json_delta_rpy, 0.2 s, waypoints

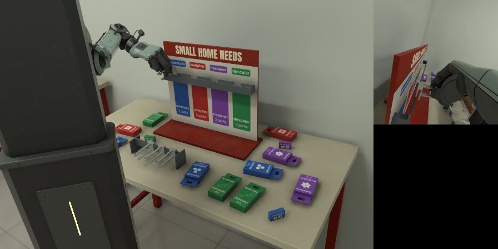R 493 -329 1051, -11 -46 -88, -81 -47 35, 0, tips 21 53 146, 31 63 149, 8 60 147, -14 51 67. Base. Camera -857 -204 1522, 87 -12 -47, -18 -98 -9

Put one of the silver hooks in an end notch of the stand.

{"arm": {"position": {"x": 0.9, "y": -0.5, "z": 0.1}, "thumb": {"thumb_x": 1.3, "thumb_y": 16.3, "thumb_z": -7.1}, "index": {"index_x": -3.5, "index_y": -9.5, "index_z": -4.1}, "middle": {"middle_x": -0.8, "middle_y": -5.7, "middle_z": -3.1}, "ring": {"ring_x": 0.0, "ring_y": -0.2, "ring_z": 0.4}}}
